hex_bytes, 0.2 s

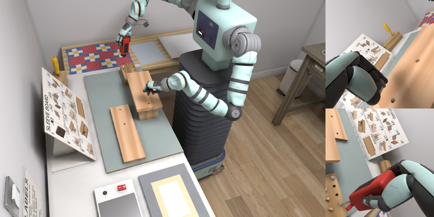R -183 766 1285, -10 99 5, -69 -3 -72, 34, tips 19 13 104, 15 61 105, 2 59 105. L -30 837 943, -32 94 14, 93 33 -13, 0, tips 18 -37 68, 14 -40 104, 5 -37 62. Base. Camera 1867, 3 70 71, 100 -5 0

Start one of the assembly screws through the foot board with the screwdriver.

8028037F0800800800C2A800800800800800800800800800800800800800800800FFF800800800800800800800800800800800800
